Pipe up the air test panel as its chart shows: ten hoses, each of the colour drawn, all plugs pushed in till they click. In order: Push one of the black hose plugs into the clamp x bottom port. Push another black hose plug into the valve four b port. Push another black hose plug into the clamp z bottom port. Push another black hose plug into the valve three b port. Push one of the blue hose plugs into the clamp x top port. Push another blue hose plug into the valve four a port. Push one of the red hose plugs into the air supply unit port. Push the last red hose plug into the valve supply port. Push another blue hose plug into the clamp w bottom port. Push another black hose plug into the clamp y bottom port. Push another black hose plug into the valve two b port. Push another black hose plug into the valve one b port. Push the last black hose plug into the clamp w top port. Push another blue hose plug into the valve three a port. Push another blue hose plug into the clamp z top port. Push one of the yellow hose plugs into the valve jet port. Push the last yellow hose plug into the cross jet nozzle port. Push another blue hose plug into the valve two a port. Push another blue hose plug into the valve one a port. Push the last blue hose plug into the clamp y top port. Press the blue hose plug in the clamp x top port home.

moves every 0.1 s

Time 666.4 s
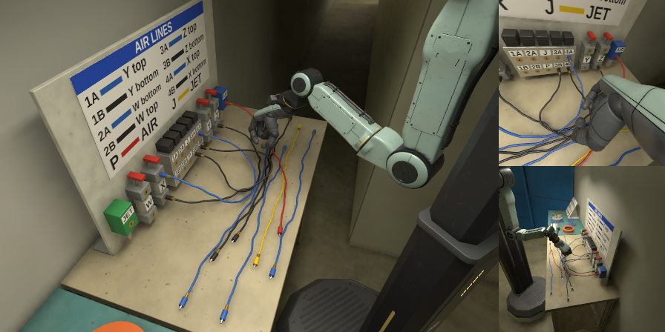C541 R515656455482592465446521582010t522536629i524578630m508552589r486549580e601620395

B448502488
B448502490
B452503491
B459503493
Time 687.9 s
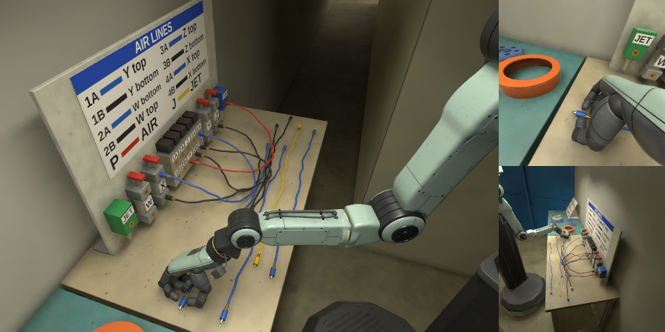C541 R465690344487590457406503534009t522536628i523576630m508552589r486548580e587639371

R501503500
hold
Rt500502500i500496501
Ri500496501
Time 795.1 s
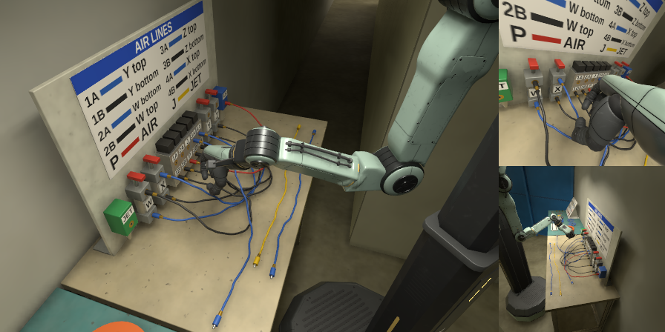C541 R476652406467594493457491590010t523536628i523577631m508552589r486548579e592627397

R510513456496483501500
R510515457496482501500
R510518457496482500500
R509521458495483500500
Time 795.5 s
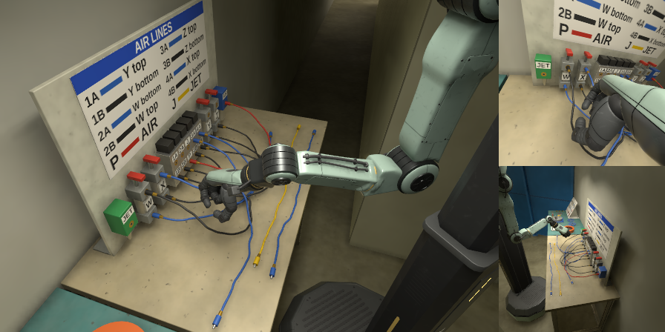C541 R481659387470593480435495576010t523536628i523577631m508552589r486548579e601627398

R509524457495483500500
R511524456496483500500
R511523455496483500500
R510524455495483500500
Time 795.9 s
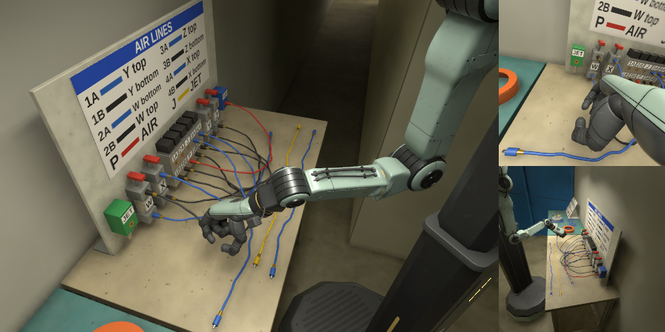C541 R486669367476592469418499557010t523536628i523577631m508552589r486548579e606627401

R510523456495483499500
R511521458496483499500
R510517463496485499500
R508513470497488499500
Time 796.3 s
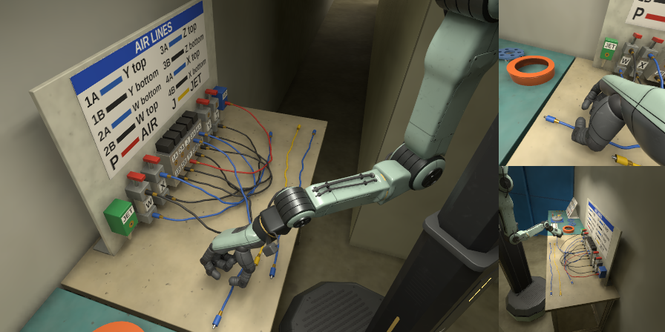C541 R491677350486590460407502537009t523536628i523577631m508552589r486548579e606626401

R504508481498492499500
R501503492
hold
hold
hold
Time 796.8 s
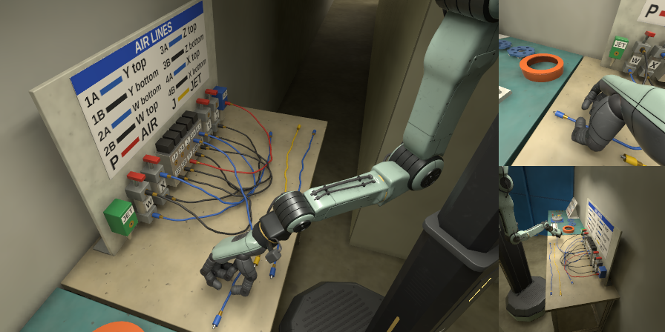C541 R492678346489590458405503532009t523536628i523577631m508552589r486548579e605627401

hold
hold
R496504490500501500500
R491507480499502501500
R488512474499502501500
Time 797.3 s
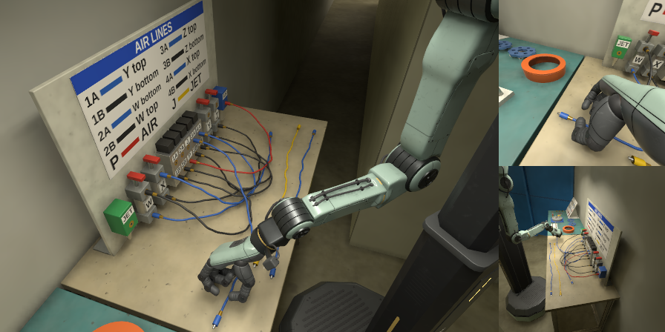C541 R490680342488590458406503534009t523536628i523577631m508552589r486548579e602627400

R488516474500502501500
R493517483500502500500
R497516493
R499512498
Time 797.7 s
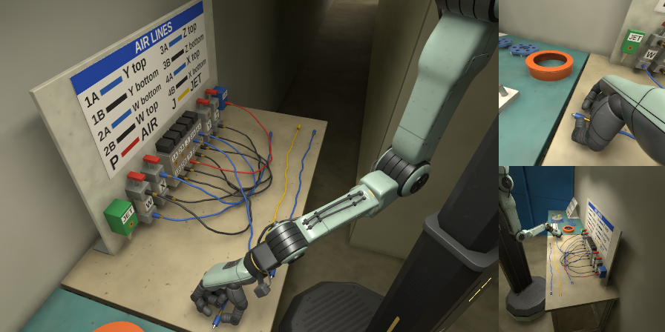C541 R486688334487590458407503536010t523536628i523577631m508552589r486548579e596627396

R500509499
hold
hold
hold
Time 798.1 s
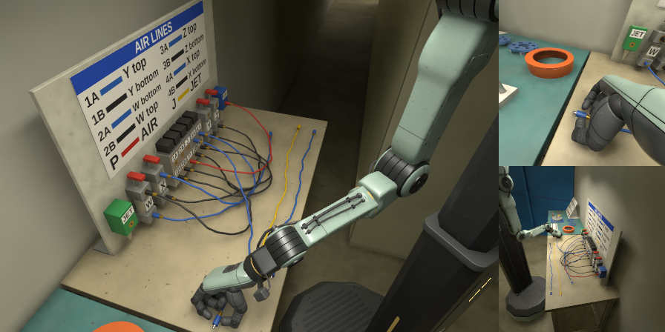C541 R486690333486590458407503536009t523536628i523577631m508552589r486548579e595627396

R500502500t499501500i500498500
R500503500t500504500i501495500
Rt500504500
R501503500i500495500
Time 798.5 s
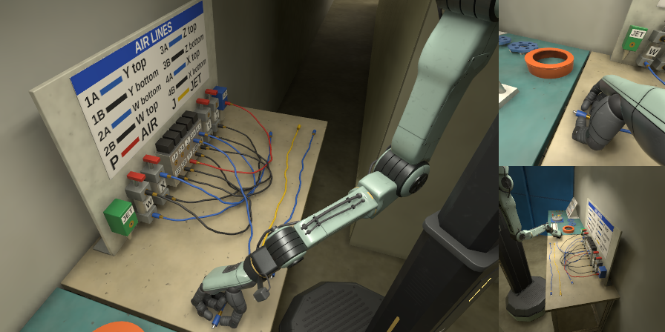C541 R486690333486589458407503536005t522539629i524573630m508552589r486548579e595627396

Rt500502500i500496500
Ri500496500
Rt500498500i500501500
Rt500506497i501494497m500500499r500501499
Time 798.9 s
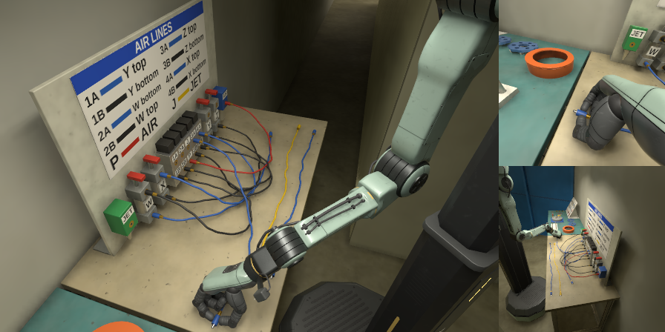C541 R486690333486589458407503536002t523540628i524570630m508552589r486548579e595627396

Rt502514493i503487493m500500496r500500497
Rt502521489i504481489r500500496
Rt502519490m500500496
Rt502520489i503481489m500500496r500500497
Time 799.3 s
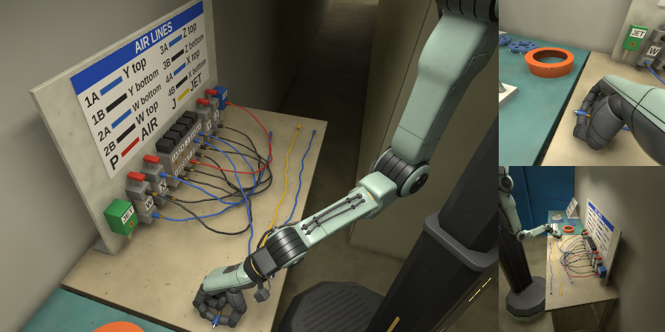C541 R486690333486589458407503536000t522542627i525568629m508552585r486548576e595627396

R500501500m500500496r500500497
R499500500m500500496r500500497
R499499500t503520489m500500496r500501497
R500498500t503519490i504482489m500500496r500501497
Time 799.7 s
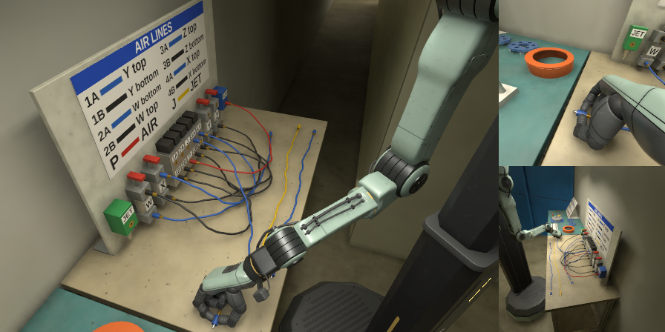C541 R486690333486590458407503536000t522542628i525568630m508552580r486549572e595627396

Rt502515493i503486492m500500497r500501497
Rt501510495i502489494m500500497r500501497
Rt501508496i501491495m500501498r500501497
Rr500501498
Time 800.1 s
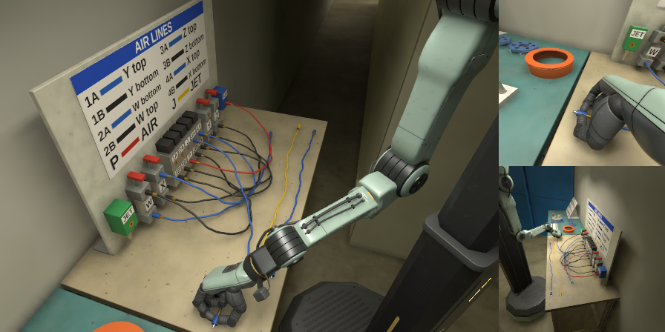C541 R486690333486590458407503536000t522542628i525568630m508552576r486550568e595627396

Ri502491496m500502499r500502499
hold
R500497501
R501488502
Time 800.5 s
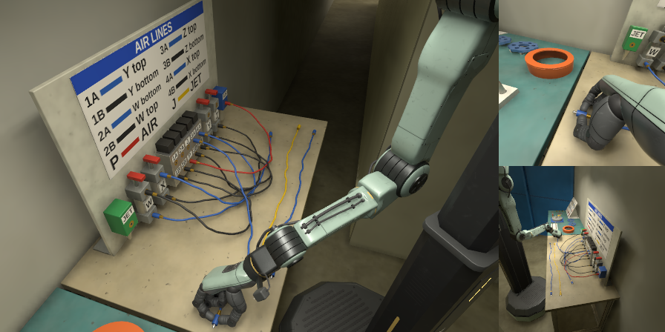C541 R486689333487590458407503536000t522542628i525568630m508554575r486552567e595627396

R501478506500502500500
R502472520501505500500
R503471534501508500500t502510496i501490495m500500501
R503474544501510500500t502512494i501488493
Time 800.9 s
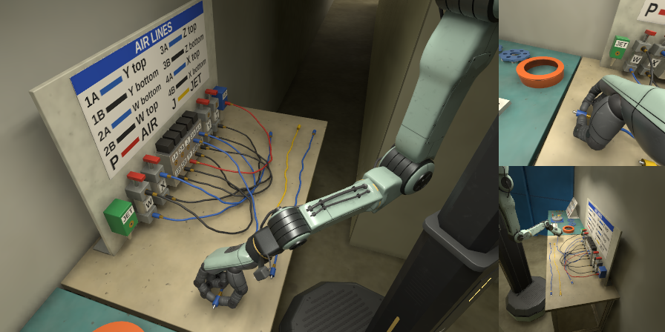C541 R487678342483590459410503543000t522542628i525568630m508554575r486552567e600627399

R504479549501512500500t503515493i503486492
R504481550501512500500t503517491i503485490
R502482549501512499500t503519490i503483489
R501483549502512499500t503521488i498481487
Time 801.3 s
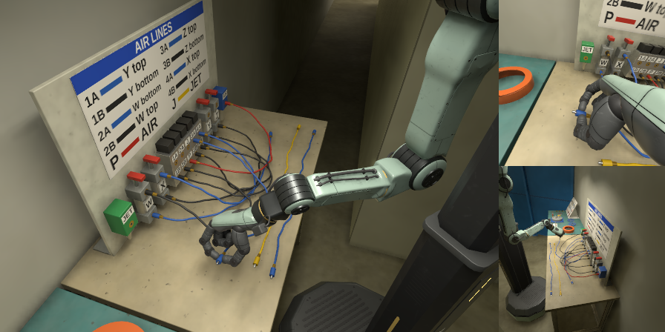C541 R488669364477590463419503558000t522543628i527568630m508554576r486552567e608626401

R502485549502512500500
R503485550502513500500
R504484550502513499500t504520488i503481487
R504484549502513499500
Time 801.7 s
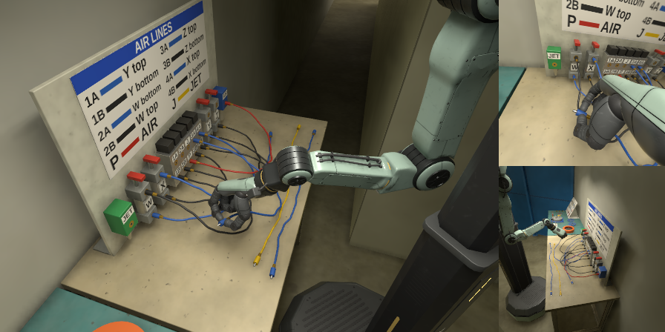C541 R489662386471591469431503572000t522543628i526568630m508554576r486552567e612626400

R504484548502512499500
R504484549502512499500
R504485549502513499500
R504487550501513499500
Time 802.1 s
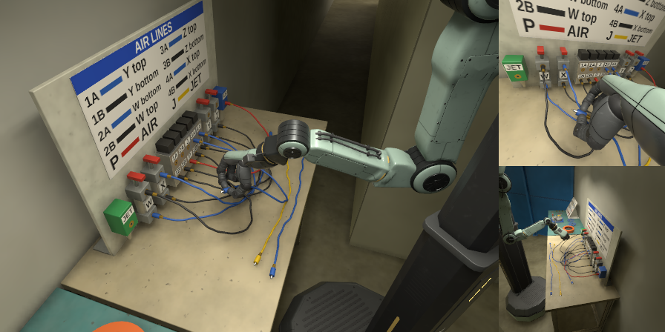C541 R490655408467592476446502584000t523543628i525568630m508554576r486552567e611626398

R503488551502513499500
R503492552502513499500
R504496552502513499500
R504498553502513499500
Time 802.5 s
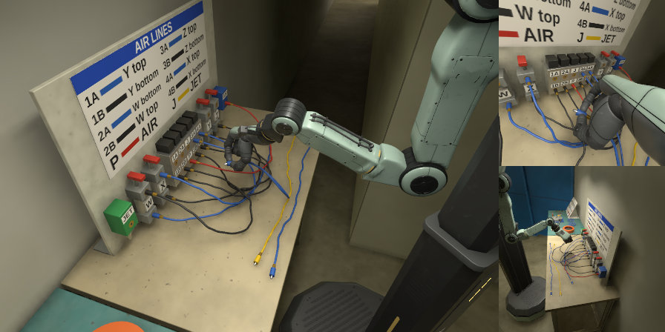C541 R491651431465592484462502593000t523543628i525568630m508554576r486552567e606627396

R504497554502513499500
R504498555501514499500
R503500555501514499500
R503500553502513499500
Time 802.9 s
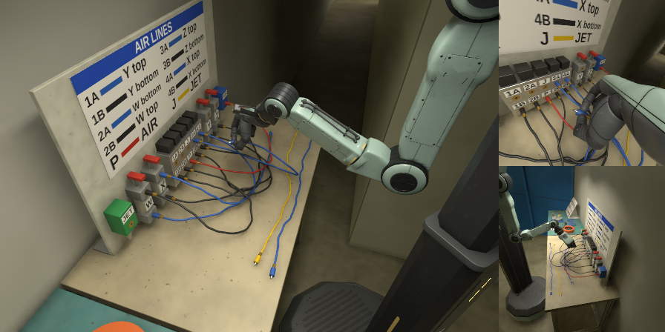C541 R493650452463593490479502598000t523543628i525568630m508554576r486552567e597627398

R503500552502513498500
R503500552501514498500
R503500552501514499500
R503501551502513499500
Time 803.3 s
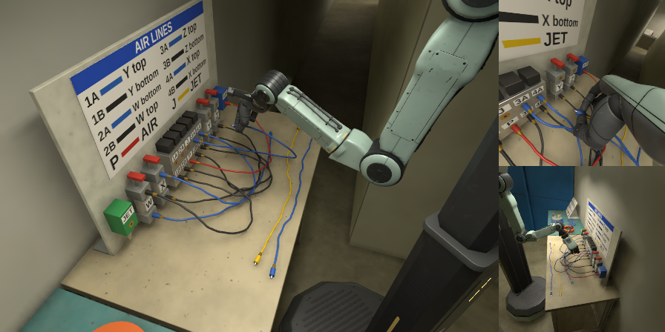C541 R494650478464593499501502600000t523543628i525568630m508554576r486552567e587626405

R503501550501513498500
R502501550501513498500
R500501551501513499500
R494506550501512499500
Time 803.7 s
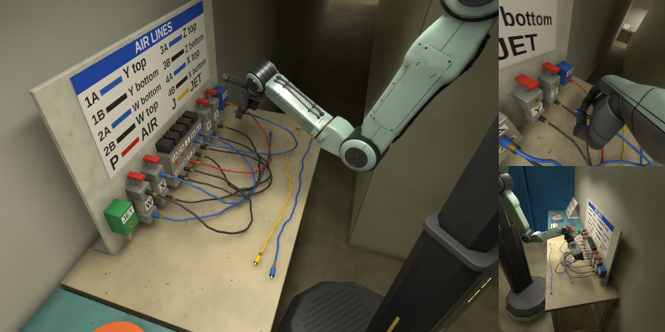C541 R495651500466594506520501598000t523543628i525568630m508554576r486552567e576623416

R489512547501510499500
R484514532501506499500t504520489
R483512516501503499500
R489507506
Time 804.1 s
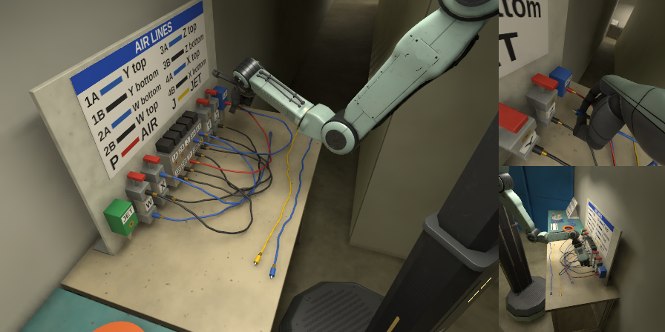C541 R488657515469595509530501595000t523543628i525568630m508554576r486552567e566618425

hold
Rt504518491i503482488
Rt503514493i502485491m500500499r500500499
Rt503510496i502489494m500501498r500501498
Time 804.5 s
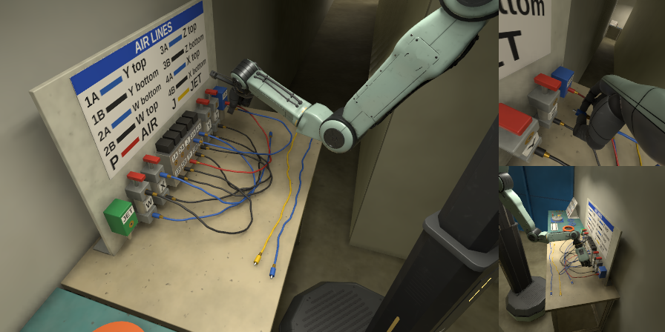C541 R488657515469594510530500595000t523543628i526568630m508554576r486552567e565617425

Rt502508497i500491495m500500499r500500499
Ri499491494r500500501
Ri500491494m500499501
hold
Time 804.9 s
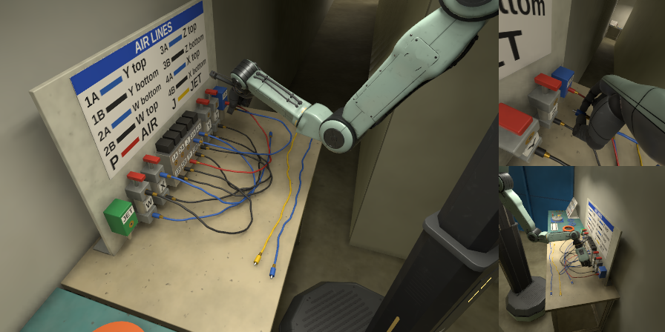C541 R487657515469594510530500595000t524542628i525568630m508554575r486552567e565617425

hold
hold
R492499503500500498500
R484499507499500495500
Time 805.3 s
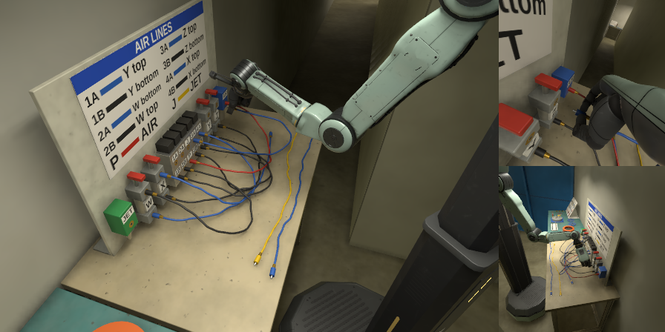C541 R486657516470595510530500595000t524542628i525568630m508554575r486552567e564617426

R480498508498500495500t502509496
R482499506498501496500
R487499504
R492498503500500499500t502508497
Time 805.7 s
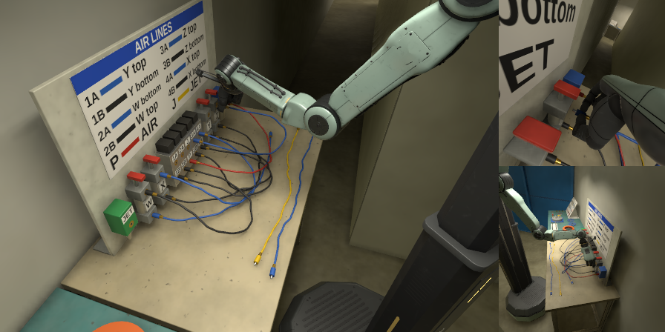C541 R479657519476597508531500595000t524542628i525568630m508554575r486552567e555611432

R493499502
R493500502
R495500502t502509496i502490494
Rt502512495i502488493
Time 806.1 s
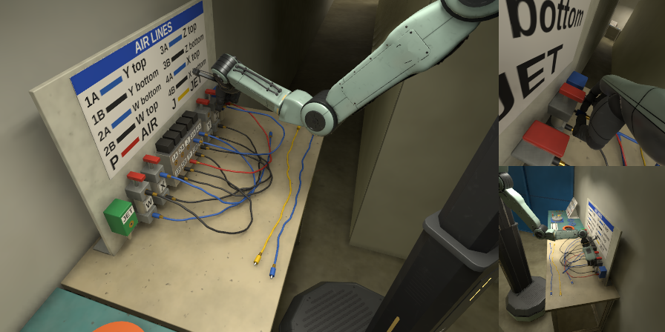C541 R477657519476597508531500595000t524542628i525568630m508554575r486552567e553609433

Rt503514493i503486491
Rt503516492i503484490
Rt504518490i504483488
Rt504520489i505481487
hold
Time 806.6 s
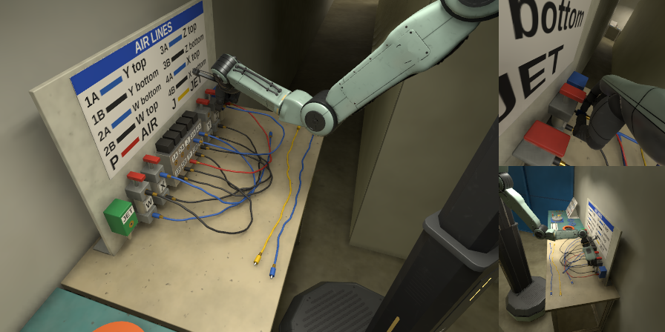C541 R477657519476597508531500595000t523542628i525568630m508554575r486552567e553609433

R496500502500502500500
R494500503500504500500
R491499504500505500500
R489499505500505500500
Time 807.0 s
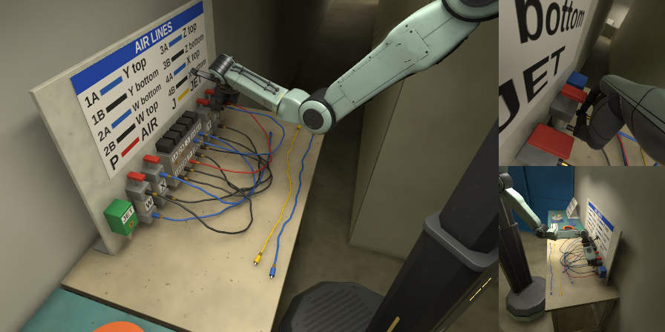C541 R476657519477597509535500594000t523542628i525568630m508554575r486552567e551608434

R490499505500504500500
R493499504
Rt503520488i504481487
hold
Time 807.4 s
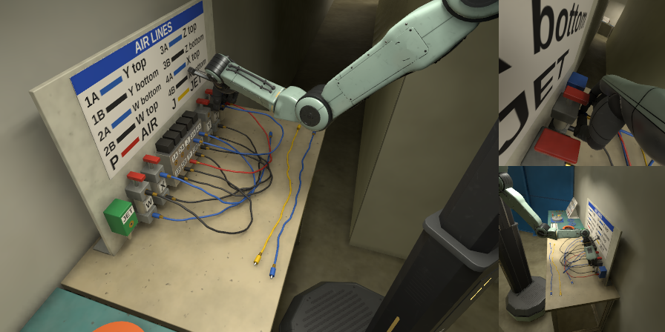C541 R475657520477597509538500592000t522542628i525568630m508554575r486552567e549606434

hold
R494499503
Rt504516491i503484490
R497499502t501506497i501493497
R499499502t500499500i501500500
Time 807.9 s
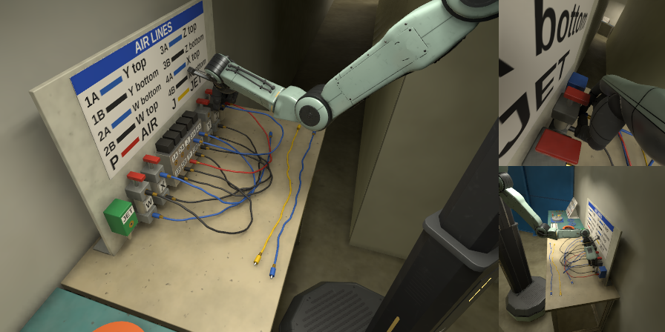C541 R475657520477597510539500592000t520542628i525568630m508554575r486552567e549606434

R500500501i500501500
Rt501499500
Ri500501500
Rt501497500i500503500
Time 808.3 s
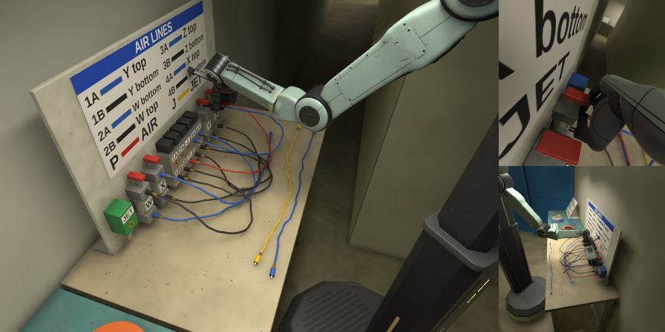C541 R475657520477597510539500592002t521540628i525570630m508554575r486552567e549606434

Rt501493501i499509500m500499504r500499503
Rt501492501m500499507r500497507
Rt501496501i499504500m500500507r500497508
R501498500t501501500m500500507r500498508
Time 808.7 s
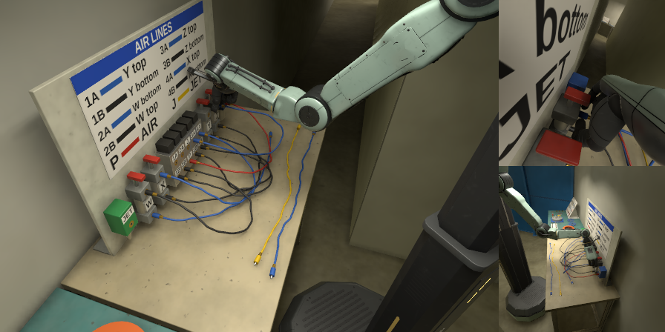C541 R475657520477597510539500592013t522533629i524577630m508553582r486549575e549606434

R505490498m500500507r500499506
R511481497500502500500m500499506
R525481496500507501500
R540488496500513502500
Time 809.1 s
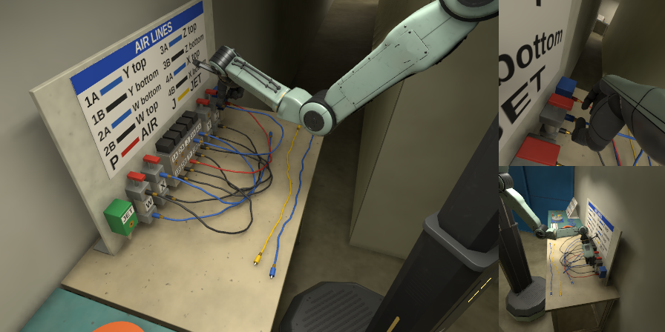C541 R483650519476596512545501589010t522535628i524577630m508552589r487548579e552609433

R547499494501516502500
R547510493501517502500
R546514493501518502500
R545513493501519501500
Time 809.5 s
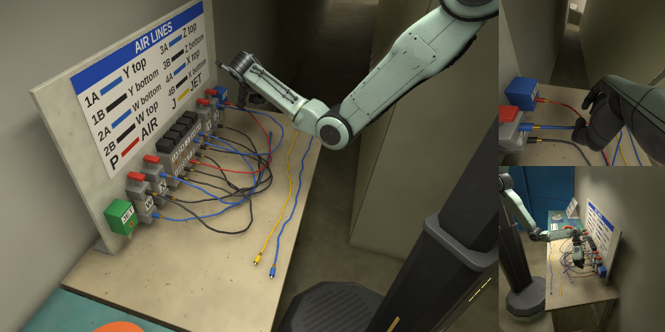C541 R503653517476595520567501574010t522535628i524577630m508552589r487548579e563616427

R544513494501518501500
R544514496502518501500
R541514496502518501500
R538514496502518501500
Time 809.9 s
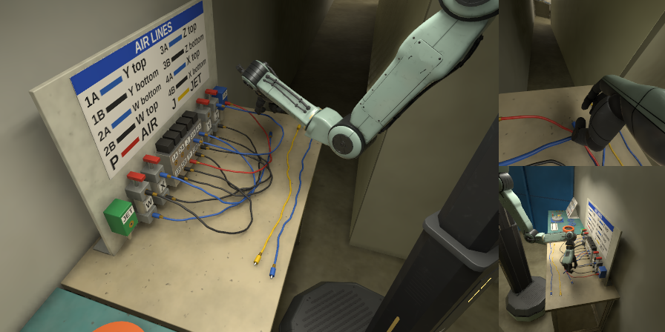C541 R522659515480594528585502553010t522535628i524577630m508552589r487548579e571620423

R534515497502518501500
R530515499502518501500
R526516500502518501500
R522515501502518500500
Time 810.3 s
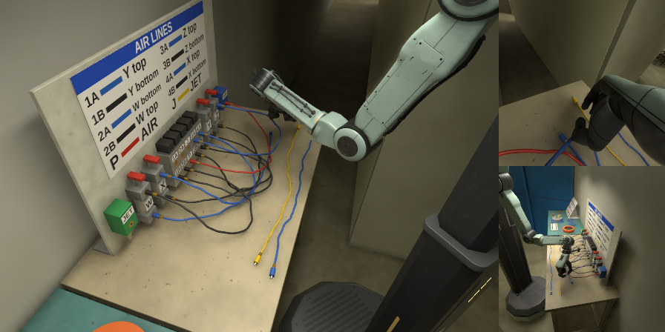C541 R535666515487592536596503528010t522535628i524577630m508552589r487548579e575621421

R519514503502518500500
R517513504502518500500
R517513504502518500500
R516512505502518501500
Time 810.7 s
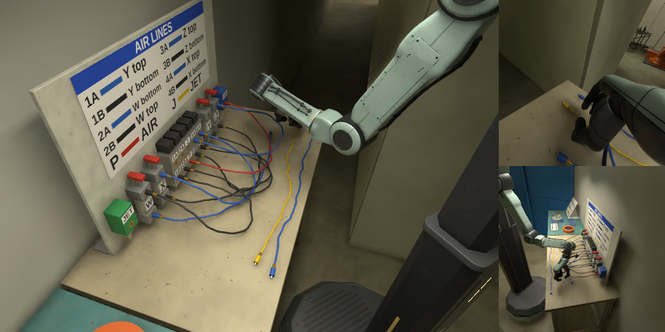C541 R543671518497591541600503500010t522535628i524577630m508552589r487548579e573620426

R516513505502518500500
R515514504502517500500
R513513504502514500500
R510509504501511500500
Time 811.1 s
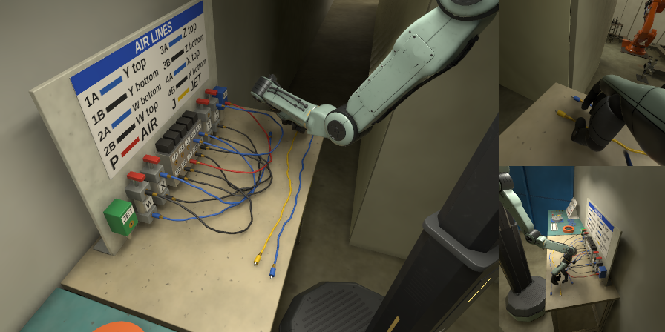C541 R550677520507590544597503477010t522535628i524577630m508552589r487548579e570617432

R506505502500507500500
hold
hold
hold
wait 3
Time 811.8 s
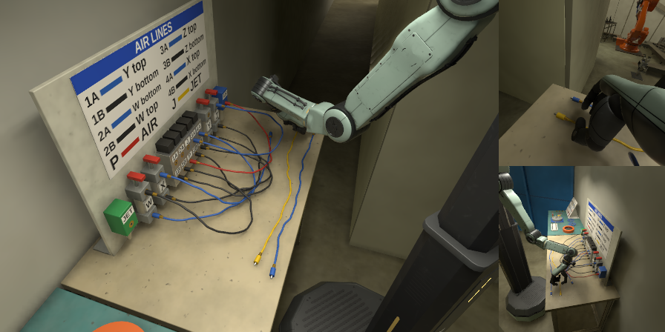C541 R551678520509590544596503473010t522535628i524577630m508552589r487548579e569616434

R504504510
R507509520500501500500
R508514524500502500500
R507517525500502500500
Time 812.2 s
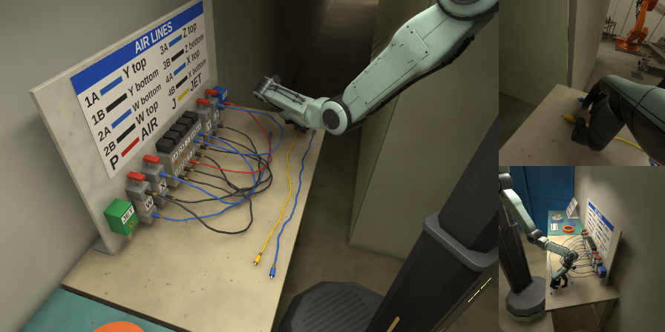C541 R554682528510590543596503471010t522535628i524577630m508552589r487548579e567612440

R506517519
R503515509500501500500
R502513501
R500509499
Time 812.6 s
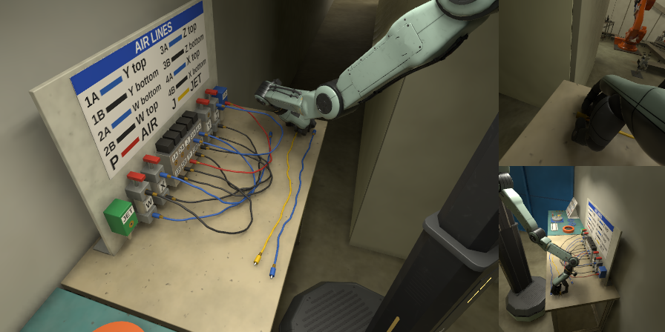C541 R555688533511590543595503469010t522535628i524577630m508552589r487548579e564607448

R500506499
hold
hold
R500502500
R500503500t500503501i500497501
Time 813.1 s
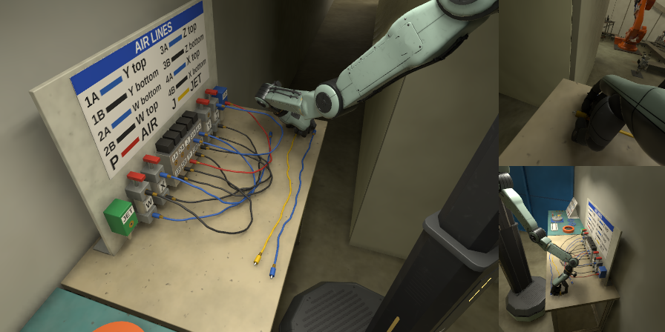C541 R556690533511590543595503469010t522535628i524577630m508552589r487548579e564606448

Rt500504500i500496501
hold
Ri500496501
Rt500502500i500496501
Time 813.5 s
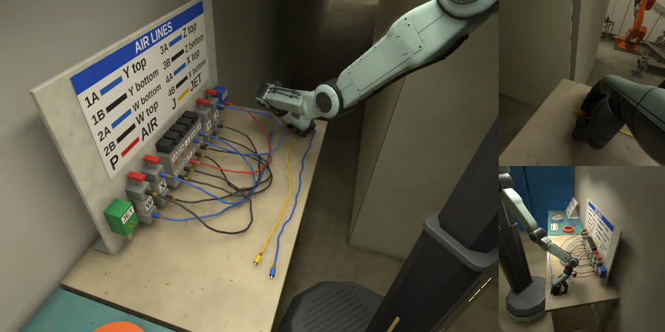C541 R556690533511590543595503469004t522539628i524572630m508552589r487548579e564606448

R499503500i500496501
Rt500503500i501496500
Rt500506497i501494497m500500499r500500499
Rt501514492i502487492m500500496r500500497
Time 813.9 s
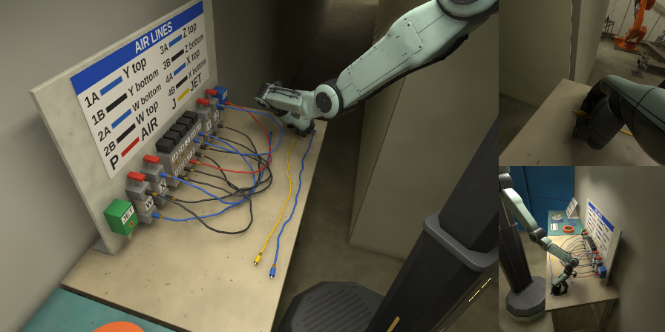C541 R556690533511589543595503469001t523541628i525569630m508552589r487548579e564606448

Rt503520488i504481488r500500496
R500501499t503519490m500500496
R500500499t503520490m500500496r500500497
R500499499i504481489m500500496r500500497
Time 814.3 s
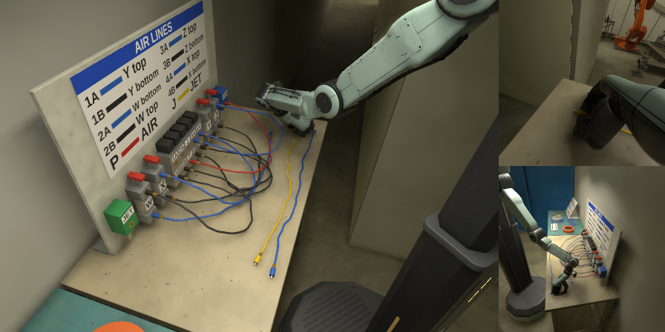C541 R556690533511590543595503469000t523542627i525568629m508552584r487549575e564607448

R500498499m500500496r500500497
Rt502516492i503484491m500500496r500501497
Rt501512494i502488493m500500496r500501497
Rt501508496i501491496m500500497r500501497
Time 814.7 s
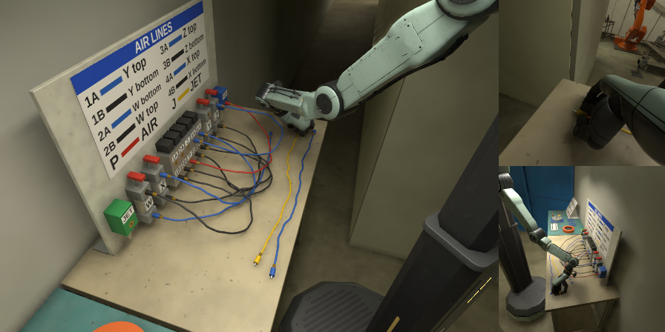C541 R556690532511590543595503469000t522542628i525568630m508552578r487549571e564607448

Rm500501497r500501497
hold
Rm500502499r500501498
R500498500r500502499
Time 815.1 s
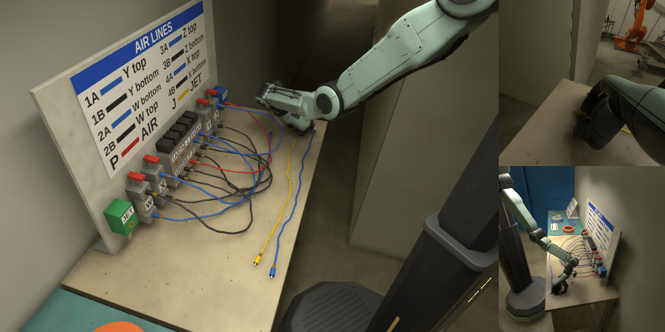C541 R556690532511590543595503469000t522542628i524568630m508553576r486550568e564607448

R499489499500499500500
R496479497500498499500
R490474491499494499500t501510495i502490494
R482472486499490499500t502512494i503488493
